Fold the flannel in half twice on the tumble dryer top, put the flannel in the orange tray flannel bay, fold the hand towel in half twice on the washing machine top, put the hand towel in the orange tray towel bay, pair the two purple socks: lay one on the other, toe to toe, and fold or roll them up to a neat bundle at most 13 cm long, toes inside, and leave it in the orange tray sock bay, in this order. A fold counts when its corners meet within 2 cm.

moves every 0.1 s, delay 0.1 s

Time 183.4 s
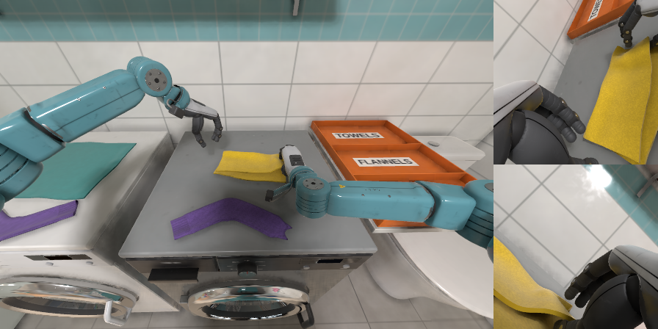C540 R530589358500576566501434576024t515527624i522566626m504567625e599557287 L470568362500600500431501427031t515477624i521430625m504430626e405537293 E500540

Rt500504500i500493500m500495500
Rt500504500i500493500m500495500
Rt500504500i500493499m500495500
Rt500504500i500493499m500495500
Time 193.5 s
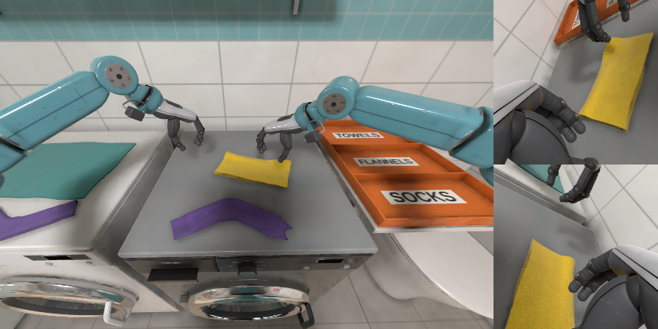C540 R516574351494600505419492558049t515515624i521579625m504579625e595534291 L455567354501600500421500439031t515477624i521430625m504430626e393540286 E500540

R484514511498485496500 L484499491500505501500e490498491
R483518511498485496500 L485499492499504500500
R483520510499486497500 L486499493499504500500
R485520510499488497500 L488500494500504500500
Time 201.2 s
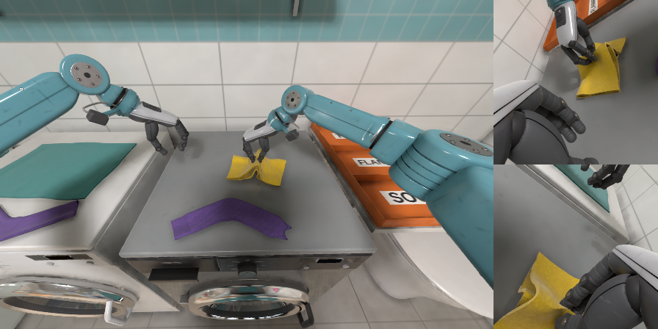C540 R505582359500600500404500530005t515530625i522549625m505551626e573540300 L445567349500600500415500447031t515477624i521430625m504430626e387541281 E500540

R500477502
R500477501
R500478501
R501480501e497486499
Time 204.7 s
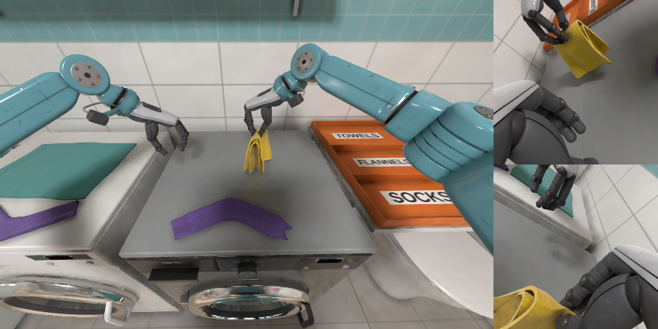C540 R505562365492600506412490547004t514531624i522549625m505552626e575532299 L445567349500600500415500447031t515477624i521430625m504430626e387541281 E500540

R499496508503509505500
R499497508503510505500
R499498507503510505500
R499499507502509504500e506497498
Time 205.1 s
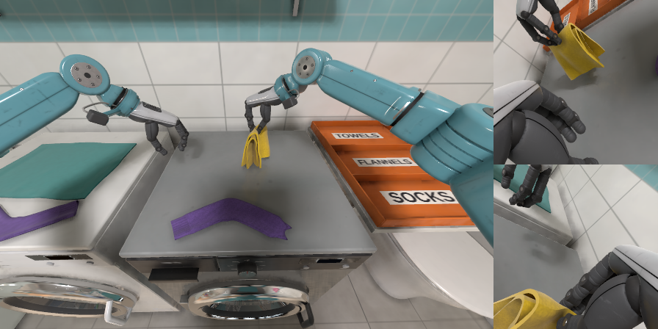C540 R505561369486598511421482558004t513531624i522549625m505552627e578532298 L445567349500600500415500447031t515477624i521430625m504430626e387541281 E500540

R499500507503509504500m500485492
R500500508504509505500
R500500507505509505500
R500501507506508504500
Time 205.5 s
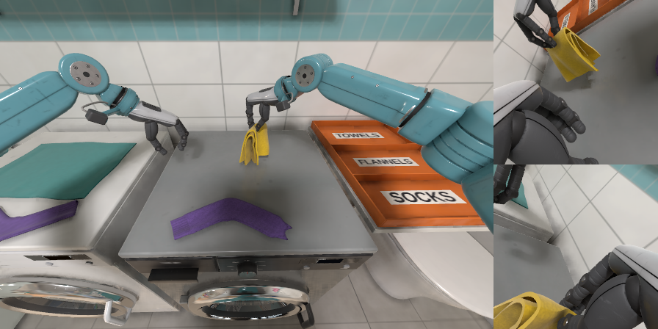C540 R504560372482597518431474567004t512531624i522548625m506553627e581531297 L445567349500600500415500447031t515477624i521430625m504430626e387540281 E500540

R499500507506508504500
R499501507506508504500
R499501506507508504500
R500501506507508504500t507535485
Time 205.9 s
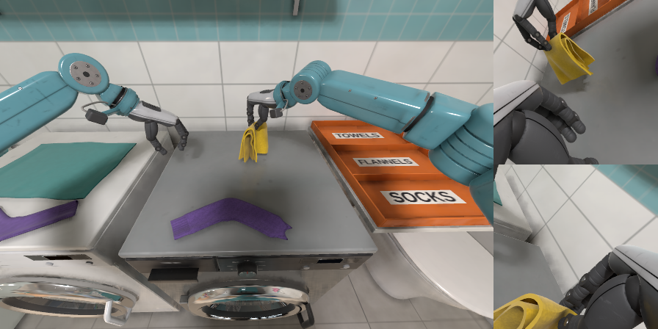C540 R504561375479593529441464572004t512532624i522548625m506553627e583531297 L445567349500600500415500447031t515477624i521430625m504430626e387540281 E500540

R500501506506508504500
R500502506506508504500
R500502505507508504500
R500501505507508504500
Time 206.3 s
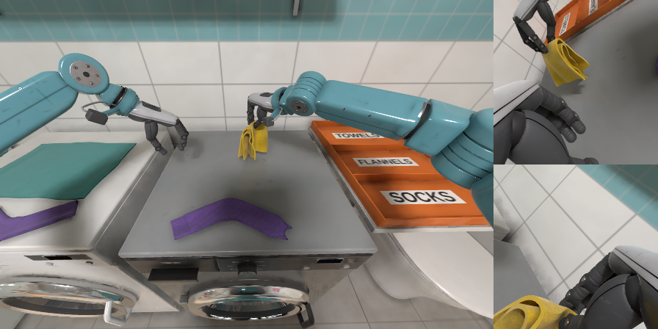C540 R504561378478589540452454575003t511532624i522548625m506553628e584534297 L445567349500600500415500447031t515477624i521430625m504430626e387540281 E500540

R499501505507508504500
R498501506507507504500
R498502505507507504500
R499502505507508504500
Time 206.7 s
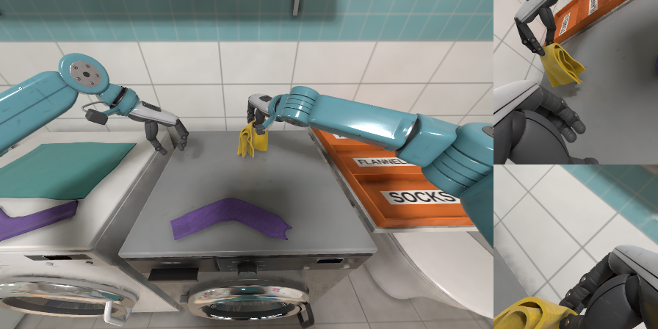C540 R503561381478583551463444574003t510533624i522548625m506554628e583540297 L445567349500600500415500447031t515477624i521430625m504430626e387540281 E500540

R499503505506508504500e494513501
R499503505506507504500
R499503504505506503500
R499503503504505502500
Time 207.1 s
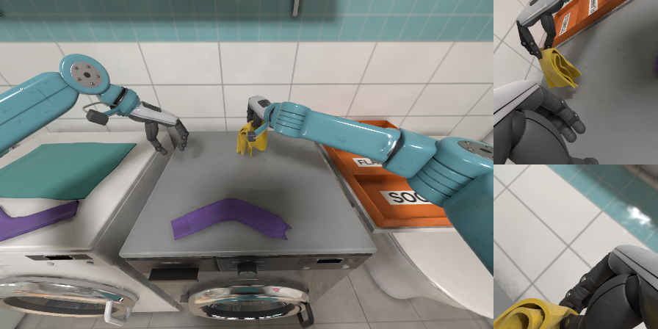C540 R503563384479577560475436573003t510533624i521548625m506554628e581547298 L445567349500600500415500447031t515477624i521430625m504430626e387541281 E500540

R499501502503504501500t509534485
R499500500502502501500
hold
hold
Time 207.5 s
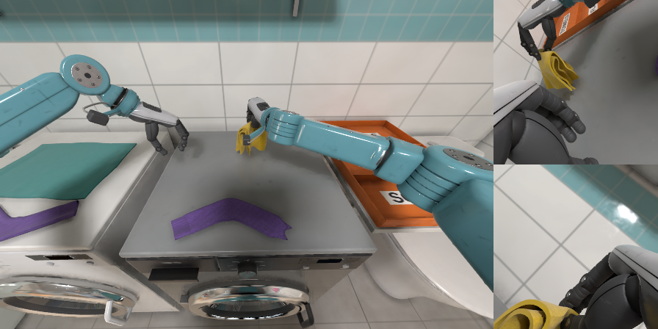C540 R502563384481574564479433571003t510533624i521548625m506554628e580548298 L445567349500600500415500447031t515477624i521430625m504430626e387541281 E500540

hold
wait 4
R497500502
R493500504
R487500505500499500500
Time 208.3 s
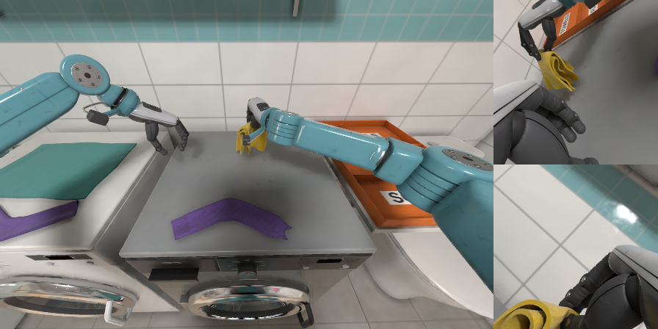C540 R502563385481574564479433571003t510533624i521548625m506554628e578548298 L445567349500600500415500447031t515477624i521430625m504430626e387541281 E500540

R484500507
R481500509
R478500510500499500500
R477501509501498500500e475496504
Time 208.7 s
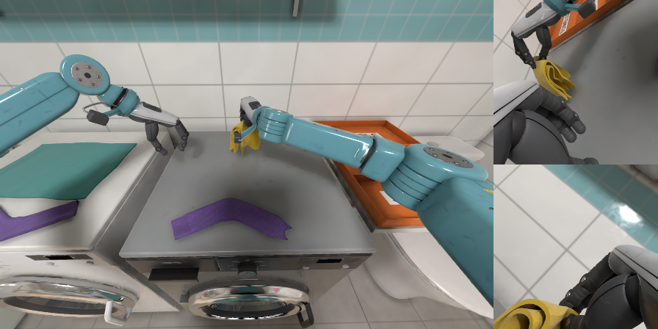C540 R494563388480575564478433571003t510533624i521548625m506554628e569548300 L445567349500600500415500447031t515477624i521430625m504430626e387541281 E500540

R479502508501498500500
R489506503501497500500
R501511497501496500500
R513511491502496500500
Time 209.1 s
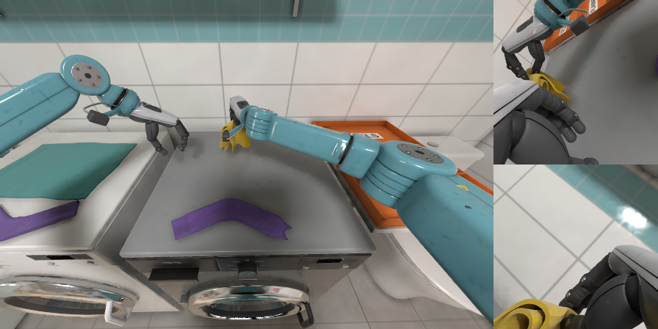C540 R488565390478574563475433570003t510533624i521548625m506554628e565549301 L445568349500600500415500447031t515477624i521430625m504430626e387541281 E500540

R519508487
R521504485
R521503485
R521503485
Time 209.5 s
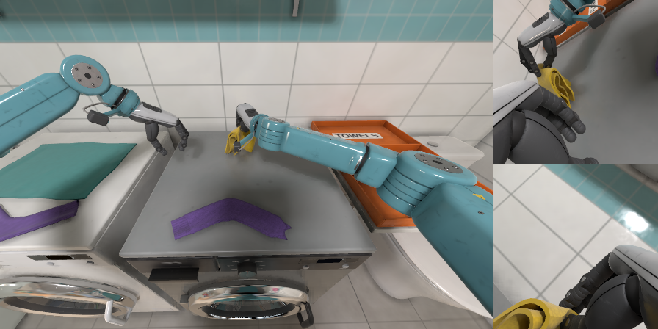C540 R495568385476573564473432568003t510533624i521548625m506554628e577552298 L445567349500600500415500447031t515477624i521430625m504430626e387541281 E500540

R521504486
R520507486e524502492
R519510487
R518512487
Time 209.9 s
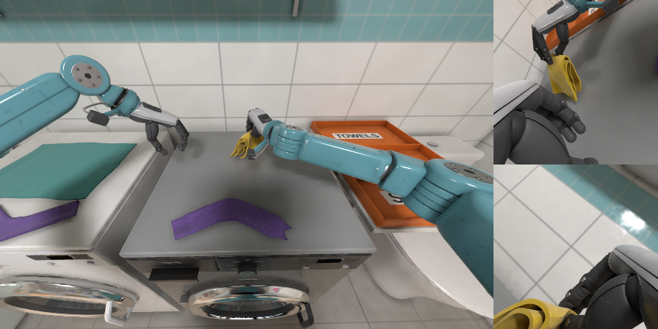C540 R504570379476573564474432568003t510533624i521548625m506554628e587554295 L445567349500600500415500447031t515477624i521430625m504430626e387541281 E500540

R517514486
R516515486
R516514488
R514514490
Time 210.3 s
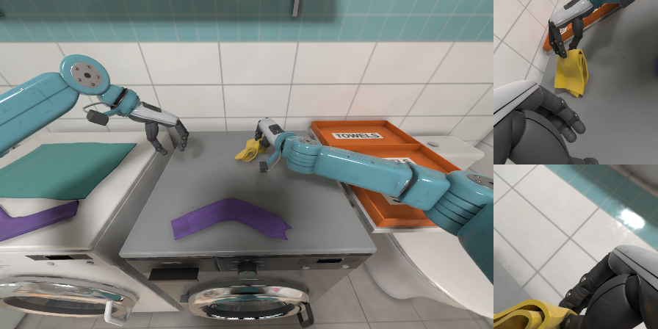C540 R511576373476573564473432568003t510533624i521548625m506554628e595558290 L445567349500600500415500447031t515477624i521430625m504430626e387541281 E500540

R512513492
R509510493
R506508495
R503504498
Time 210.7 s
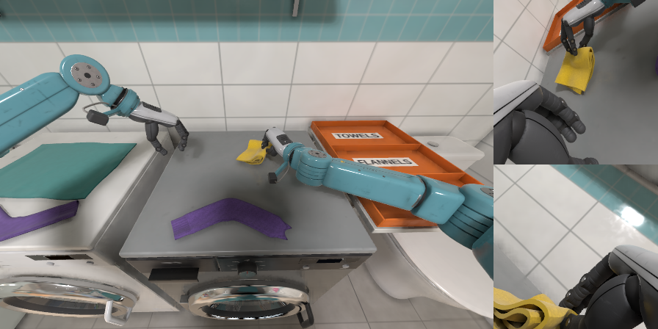C540 R516581369476573564473432568003t510533624i521548625m506554628e599561287 L445567349500600500415500447031t515477624i521430625m504430626e387541281 E500540

hold
R500500500
hold
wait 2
R499497501
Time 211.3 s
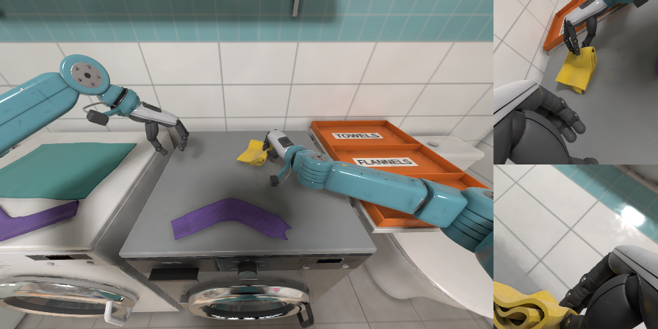C540 R516582369476573564473432568003t510533624i521548625m506554628e599561286 L445567349500600500415500447031t515477624i521430625m504430626e387541281 E500540

R497494503
R496490504500500501500e497491505
R496486504
R498483501
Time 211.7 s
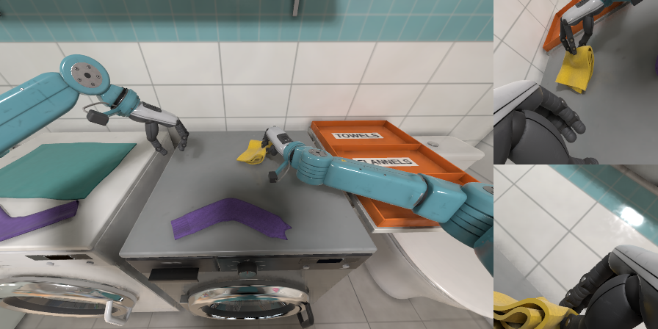C540 R515578370476573564474432568003t510533624i521548625m506554628e598558288 L445567349500600500415500447031t515477624i521430625m504430626e387541281 E500540

R500484496
R504489488
R507495482
R508499479
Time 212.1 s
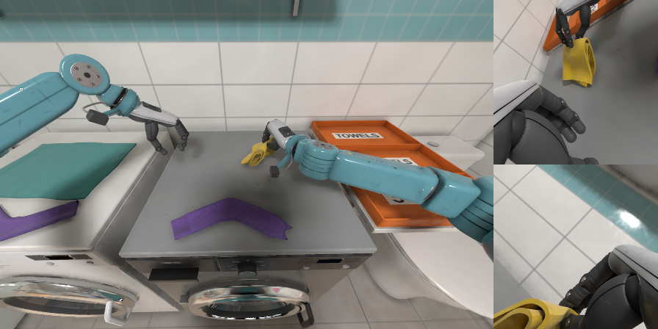C540 R516573366476573564474432568003t510533624i521548625m506554628e601556287 L445567349500600500415500447031t515477624i521430625m504430626e387541281 E500540

R508501479
R508501479e513499490
R508502479
R508502479
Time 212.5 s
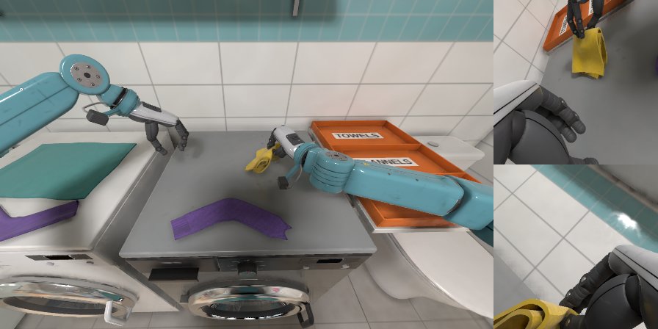C540 R520573357476573564474432568003t510533624i521548625m506554628e606556282 L445567349500600500415500447031t515477624i521430625m504430626e387541281 E500540

R508503480
R509504480
R509506480
R507509481
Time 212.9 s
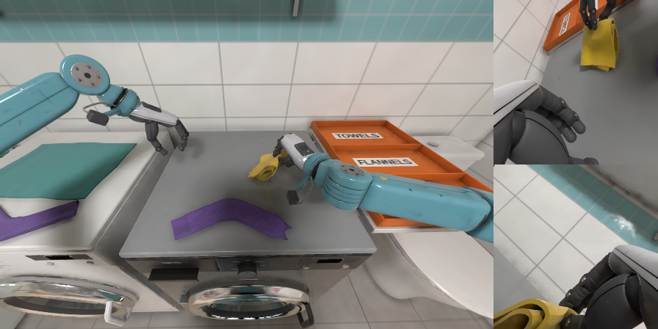C540 R523575348476573564474432568003t510533624i521548625m506554628e611558277 L445567349500600500415500447031t515477624i521430625m504430626e387541281 E500540

R506512482
R505513485e508503490
R505512489
R503509492
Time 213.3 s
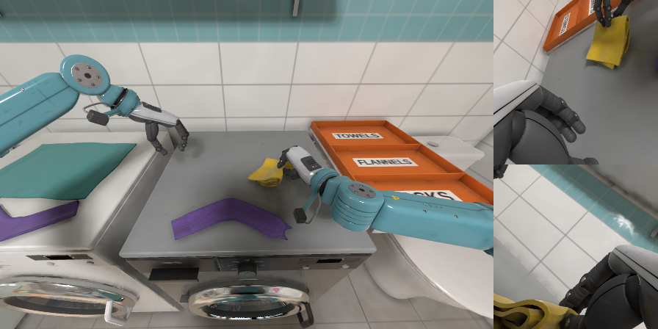C540 R526580342476573564474432568003t510533624i521548625m506554628e614560273 L445567349500600500415500447031t515477624i521430625m504430626e387541281 E500540

R502508495
R501504498
hold
hold
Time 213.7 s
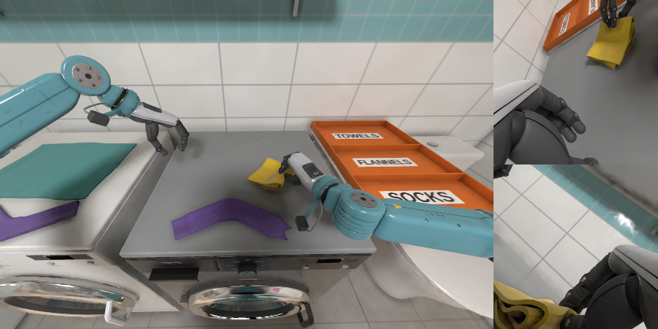C540 R526583341476573564474432568003t510533624i521548625m506554628e615561272 L445568349500600500415500447031t515477624i521430625m504430626e387541281 E500540

R499497501499500500500
R498494503497500500500
R497491505496500499500
R496488506495499498500
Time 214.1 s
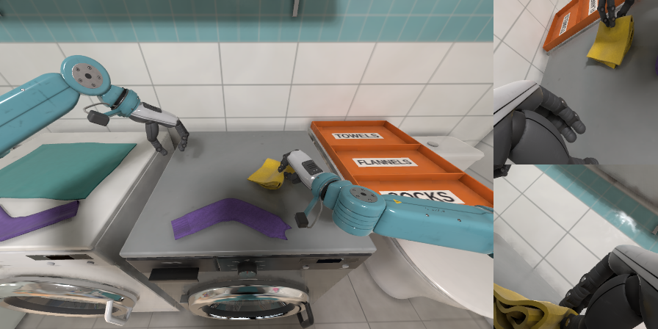C540 R526581342476575561474434571003t510533624i521548625m506554628e614559274 L445568349500600500415500447031t515477624i521430625m504430626e387541281 E500540

R495486506494499497500
R495485506493500497500
R496485506493500497500
R496486506493500497500
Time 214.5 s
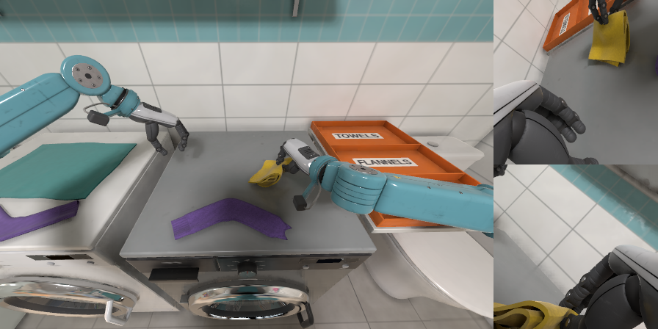C540 R524575344479582553471443577003t510533624i521548625m506554628e612553278 L445568349500600500415500447031t515477624i521430625m504430626e387541281 E500540

R497488505493500497500
R497489503493500498500
R498490502493501498500
R498491502493501497500e494483507
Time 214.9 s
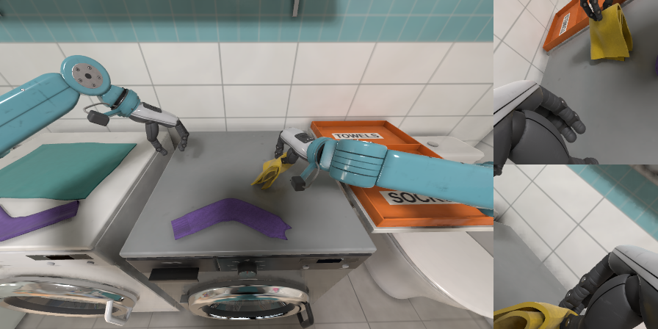C540 R523570345482588545469452582003t510532624i521547625m506553627e609547282 L445568349500600500415500447031t515477624i521430625m504430626e387541281 E500540

R498491502493501497500
R498491502493501497500
R499492502492501497500t509535485m499483491
R499492502492501498500
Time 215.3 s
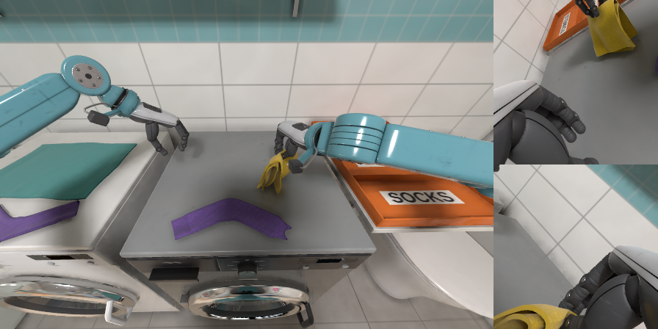C540 R522567346487593535469462587003t510532624i521547625m506553627e606540285 L445568349500600500415500447031t515477624i521430625m504430626e387541281 E500540

R499493502493501498500
R499493502493501497500t509536484
R499493502493501497500
R498493501493501498500
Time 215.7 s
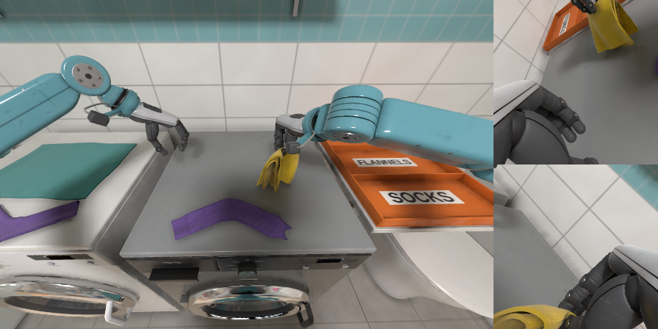C540 R522564346491596525469473591003t509531624i521547624m505552627e603536287 L445568349500600500415500447031t515477624i521430625m504430626e387541281 E500540

R499494501493501498500
R499495501492501497500t510537484
R500496502492501497500
R500496502493501497500
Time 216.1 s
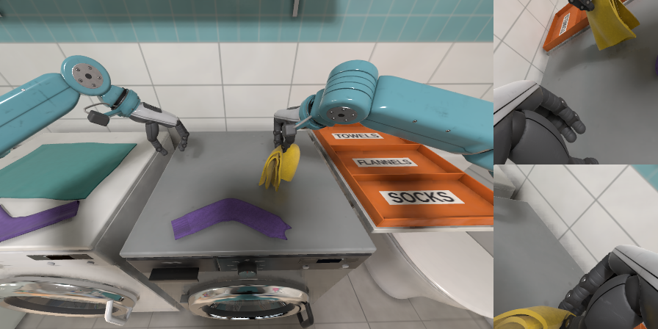C540 R522562346495599514469485594003t509531624i521546624m505552627e599533289 L445568349500600500415500447031t515477624i521430625m504430626e387541281 E500540

R499496501493501497500
R499497501493501498500
R499498501493501498500
R499499500494501498500i497480489
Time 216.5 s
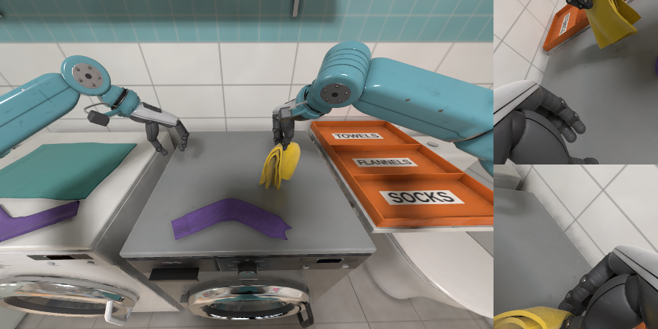C540 R522561346498600504470495595003t509531624i521546624m505551627e595531291 L445568349500600500415500447031t515477624i521430625m504430626e387541281 E500540

R499499500496500498500e495493502
R500500501497500499500
hold
hold
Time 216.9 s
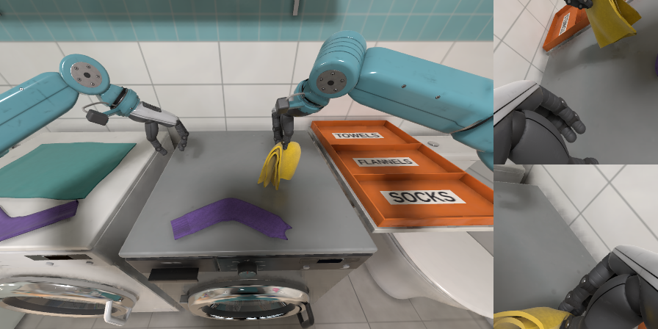C540 R521560346499600500471500596003t509530624i521545624m505551627e593528291 L445567349500600500415500447031t515477624i521430625m504430626e387540281 E500540

hold
hold
hold
hold
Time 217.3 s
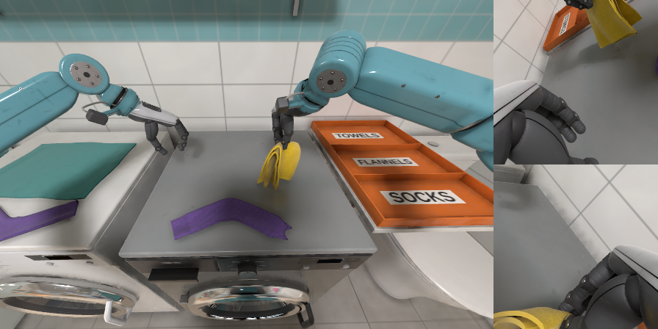C540 R521560346499600500471500596003t509530624i521545624m505551627e593528292 L445567349500600500415500447031t515477624i521430625m504430626e387540281 E500540

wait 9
R502502499
R505505499
R508508498
R509512497500501499500
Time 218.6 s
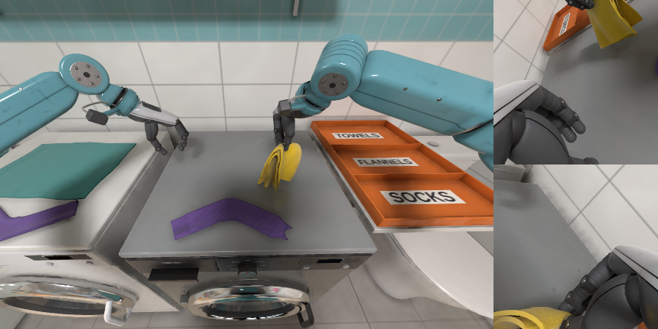C540 R523562346499600500471500596003t509530624i521545624m505551627e595529291 L445567349500600500415500447031t515477624i521430625m504430626e387540281 E500540

R507517498
R504520500
R499520501
R495519504
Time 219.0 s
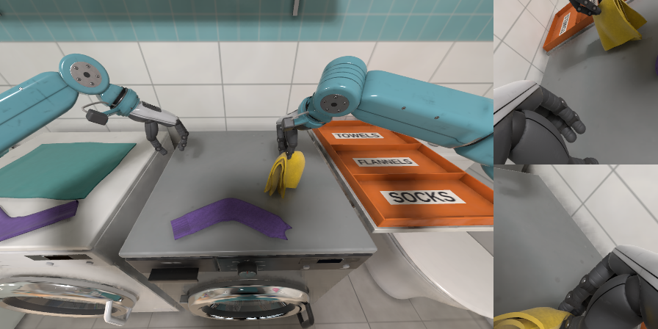C540 R525570345500600500471500596003t509530624i521545624m505551627e597533290 L445567349500600500415500447031t515477624i521430625m504430626e387540281 E500540

R488513507
R484506510
R482502510
R482501511
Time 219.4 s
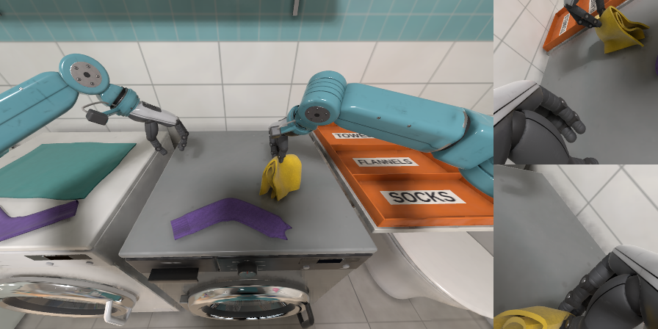C540 R519573349500600500471500596003t509530624i521545624m505551627e591535294 L445567349500600500415500447031t515477624i521430625m504430626e387540281 E500540

R481501512
R481501513e479496508
R482501512
R482499511
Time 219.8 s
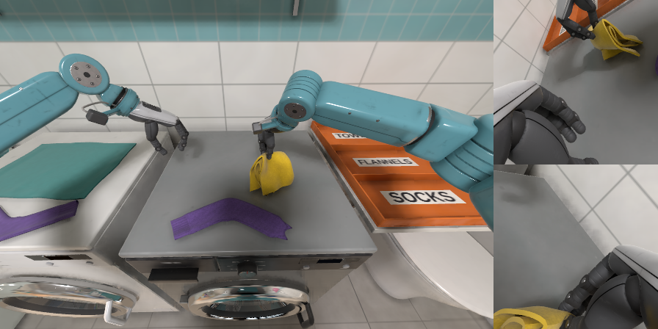C540 R511574354500600500471500596003t509530624i521545624m505551627e583534297 L445567349500600500415500447031t515477624i521430625m504430626e387540281 E500540

R481500511
R481500512
R482501512
R482502511
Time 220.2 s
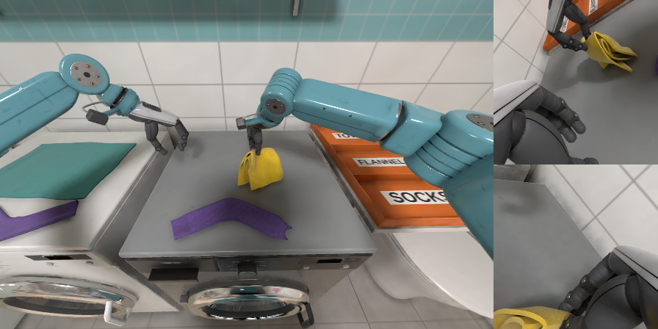C540 R503574359500600500471500596003t509530624i521545624m505551627e573534299 L445567349500600500415500447031t515477624i521430625m504430626e387540281 E500540

R483505510
R484508510
R485510509
R486511508
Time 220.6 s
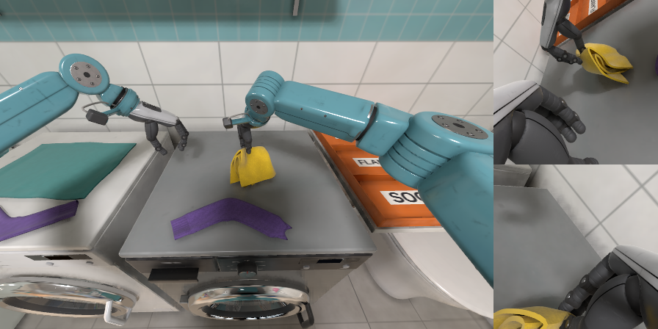C540 R496577363500600500471500596003t509530624i521545624m505551627e565536301 L445567349500600500415500447031t515477624i521430625m504430626e387540281 E500540

R487511508
R489511507
R493509505
R495506504
